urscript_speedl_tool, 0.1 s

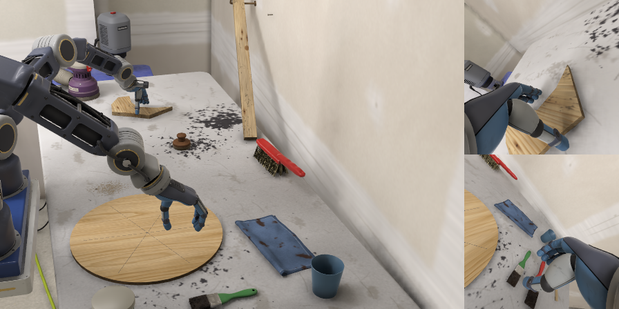R -91 697 1016, 0 100 0, 97 0 24, 44, tips 12 11 105, 18 67 105, 3 68 105, -11 68 102. L -322 860 2018, 11 99 -1, -20 1 -98, 81, tips 13 10 103, 18 -89 104, 3 -90 105, -10 -90 102. Camera 1630, 1 46 89, 100 -2 0

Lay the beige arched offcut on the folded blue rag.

speedl(in_tool([0.001, 0.000, 0.000, 0.00, 0.00, 0.00]), a=5) # right
rq_move(116) # right
set_thumb([0.000, 0.000, 0.000]) # right
set_index([0.000, 0.000, 0.000]) # right
set_middle([0.000, 0.000, 0.000]) # right
set_ring([0.000, 0.000, 0.000]) # right
speedl(in_tool([-0.002, 0.009, 0.069, 0.00, 0.00, 0.00]), a=5) # left
rq_move(0) # left
set_thumb([0.000, 0.000, 0.000]) # left
set_index([0.000, 0.000, 0.000]) # left
set_middle([0.000, 0.000, 0.000]) # left
set_ring([0.000, 0.000, 0.000]) # left
